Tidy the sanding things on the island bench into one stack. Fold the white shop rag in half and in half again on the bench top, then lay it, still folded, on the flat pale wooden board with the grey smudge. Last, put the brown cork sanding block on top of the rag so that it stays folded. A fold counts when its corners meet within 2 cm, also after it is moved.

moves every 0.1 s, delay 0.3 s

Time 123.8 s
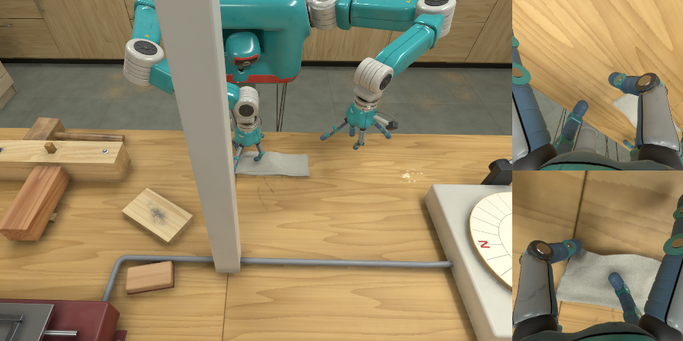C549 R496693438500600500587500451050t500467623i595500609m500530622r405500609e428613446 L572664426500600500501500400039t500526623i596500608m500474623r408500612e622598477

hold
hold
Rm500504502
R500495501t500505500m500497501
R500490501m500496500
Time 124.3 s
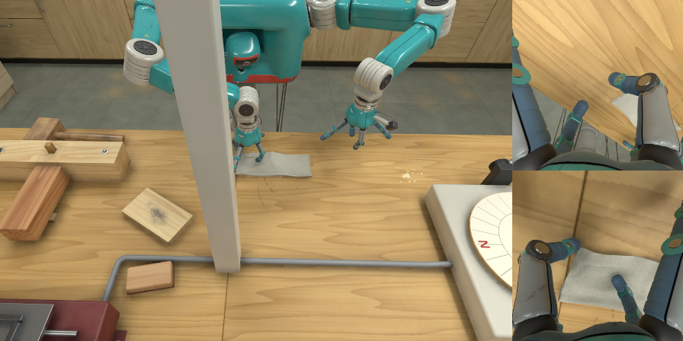C549 R496693438500600500587500451056t500466623i596500608m500535622r403500608e428613446 L572664426500600500501500400039t500526623i596500608m500474623r408500612e622598477

R503483499500497500500t500505500m500494500
R509477496500492500500t500503500m500494500
R518479492500487500500t500501500m500498500
R528488488500483500500t500505499i499500501m500493498r501500501
R533495487500481500500t500500501i499500500m500499500r501500500
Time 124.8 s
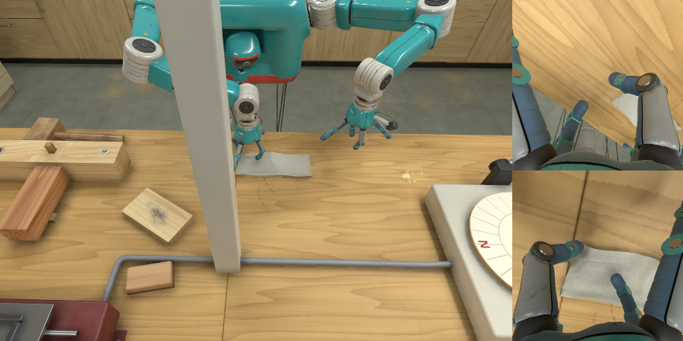C549 R496689438500600500588500453049t500470623i596500608m500532623r404500608e428611446 L572664426500600500501500400039t500526623i596500608m500474623r408500612e622598477

R530498488499481500500t500503499m500494498
R524498490499483500500t500498501i501500499m500501501r499500499
R517498493500484500500t500499500i502500498r498500498
R511498496500488500500i502500498m500502501r498500498
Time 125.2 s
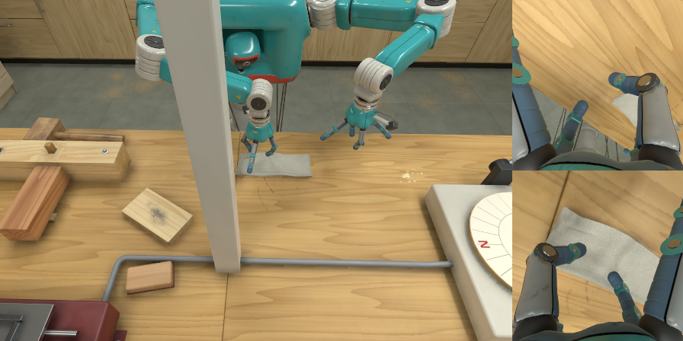C549 R506684433500600501597500474040t500474623i596500609m500527622r404500609e438611447 L572664426500600500501500400039t500526623i596500608m500474623r408500612e622598477

Ri503500497r497500497
Ri502500498
Rr497500497
hold
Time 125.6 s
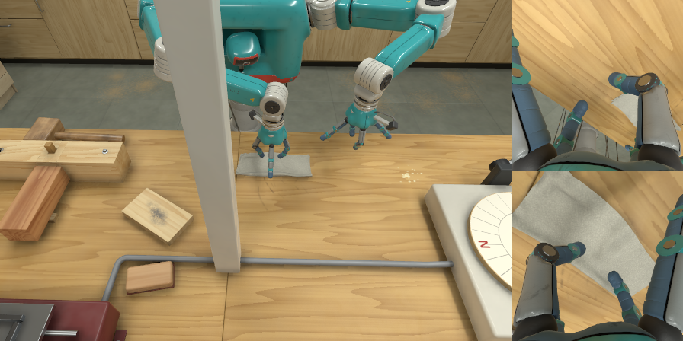C549 R514684430500600501600500495041t500473623i594500611m500527623r406500611e447614450 L572664426500600500501500400039t500526623i596500608m500474623r408500612e622598477

R502502501i502500498r497500497
R506508502
R508514503i502500498
R507517503499501499500i504500496
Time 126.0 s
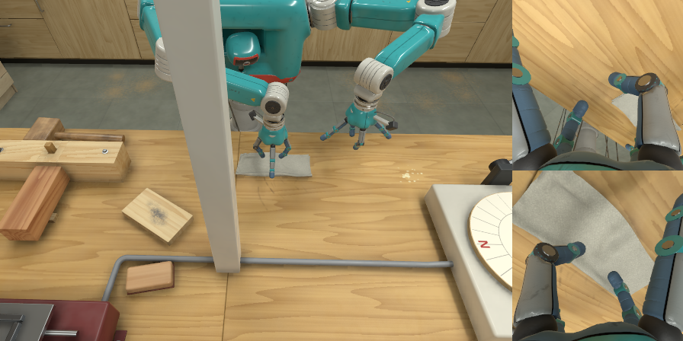C549 R515684430500600500600500497042t500472623i593500612m500528623r407500612e447614450 L572664426500600500501500400039t500526623i596500608m500474623r408500612e622598477

R504515502
R502511501
R501506501e500510502
hold
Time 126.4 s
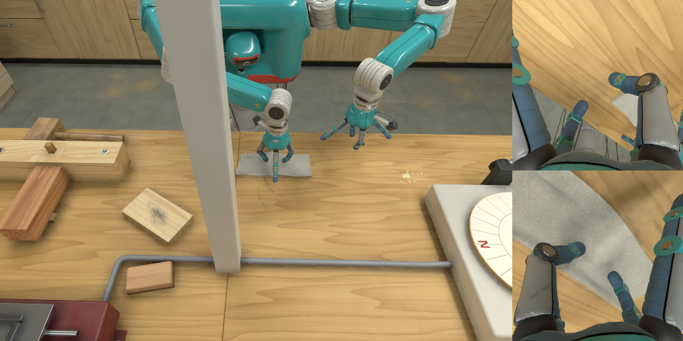C549 R517689430500600500600500497042t500472623i592500613m500528623r407500612e450617452 L572664426500600500501500400039t500526623i596500608m500474623r408500612e622598477

L500499501
hold
hold
R500500501
